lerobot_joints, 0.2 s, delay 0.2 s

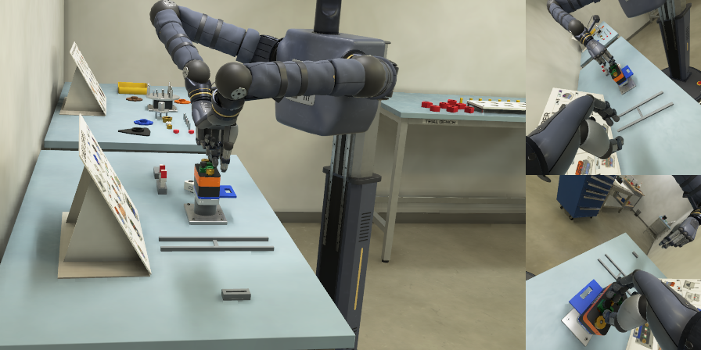R joints 112 36 -122 124 90 -29 7, 397 -22 1020, 0 -1 -100, 20 98 -1, 21, tips 15 28 124, 24 65 125, 6 65 126, -10 40 66, -22 40 59. L joints 100 42 -105 56 138 -92 -97, 581 291 1088, 0 0 -100, 34 94 0, 26, tips 14 -26 124, 24 -67 125, 6 -67 125, -10 -40 66, -22 -39 60. Torso joints 750. Base. Camera 1465 1550 1490, -60 -76 -27, -79 60 8
{"right_j1.pos": 111.9, "right_j2.pos": 35.5, "right_j3.pos": -121.7, "right_j4.pos": 123.8, "right_j5.pos": 90.3, "right_j6.pos": -28.7, "right_j7.pos": 7.2, "right_grip.pos": 22, "right_thumb_x.pos": 15.0, "right_thumb_y.pos": 28.4, "right_thumb_z.pos": 124.4, "right_index_x.pos": 23.8, "right_index_y.pos": 65.0, "right_index_z.pos": 125.4, "right_middle_x.pos": 5.8, "right_middle_y.pos": 64.5, "right_middle_z.pos": 125.7, "right_ring_x.pos": -9.8, "right_ring_y.pos": 40.2, "right_ring_z.pos": 65.7, "right_little_x.pos": -21.9, "right_little_y.pos": 39.8, "right_little_z.pos": 58.8, "left_j1.pos": 100.5, "left_j2.pos": 42.2, "left_j3.pos": -105.2, "left_j4.pos": 56.1, "left_j5.pos": 137.7, "left_j6.pos": -92.5, "left_j7.pos": -97.5, "left_grip.pos": 27, "left_thumb_x.pos": 14.4, "left_thumb_y.pos": -26.2, "left_thumb_z.pos": 124.0, "left_index_x.pos": 23.7, "left_index_y.pos": -67.4, "left_index_z.pos": 125.2, "left_middle_x.pos": 6.1, "left_middle_y.pos": -67.3, "left_middle_z.pos": 125.0, "left_ring_x.pos": -10.1, "left_ring_y.pos": -40.0, "left_ring_z.pos": 65.8, "left_little_x.pos": -21.6, "left_little_y.pos": -38.7, "left_little_z.pos": 59.8, "t1.pos": 749.8, "forward.pos": 0.0, "left.pos": 0.0, "turn_left.pos": 0.0}

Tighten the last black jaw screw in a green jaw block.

{"right_j1.pos": 96.5, "right_j2.pos": 34.8, "right_j3.pos": -104.2, "right_j4.pos": 109.9, "right_j5.pos": 119.9, "right_j6.pos": -51.8, "right_j7.pos": -51.4, "right_grip.pos": 23, "right_thumb_x.pos": 15.2, "right_thumb_y.pos": 28.5, "right_thumb_z.pos": 124.4, "right_index_x.pos": 23.8, "right_index_y.pos": 64.2, "right_index_z.pos": 125.6, "right_middle_x.pos": 5.8, "right_middle_y.pos": 63.8, "right_middle_z.pos": 125.6, "right_ring_x.pos": -9.9, "right_ring_y.pos": 39.8, "right_ring_z.pos": 65.7, "right_little_x.pos": -20.9, "right_little_y.pos": 38.8, "right_little_z.pos": 59.7, "left_j1.pos": 100.4, "left_j2.pos": 42.3, "left_j3.pos": -105.2, "left_j4.pos": 56.0, "left_j5.pos": 137.7, "left_j6.pos": -92.5, "left_j7.pos": -97.7, "left_grip.pos": 27, "left_thumb_x.pos": 14.3, "left_thumb_y.pos": -26.0, "left_thumb_z.pos": 123.9, "left_index_x.pos": 23.7, "left_index_y.pos": -67.3, "left_index_z.pos": 125.2, "left_middle_x.pos": 6.0, "left_middle_y.pos": -66.8, "left_middle_z.pos": 125.2, "left_ring_x.pos": -10.2, "left_ring_y.pos": -39.9, "left_ring_z.pos": 65.8, "left_little_x.pos": -21.4, "left_little_y.pos": -38.7, "left_little_z.pos": 59.8, "t1.pos": 750.2, "forward.pos": 0.1, "left.pos": 0.0, "turn_left.pos": 0.0}
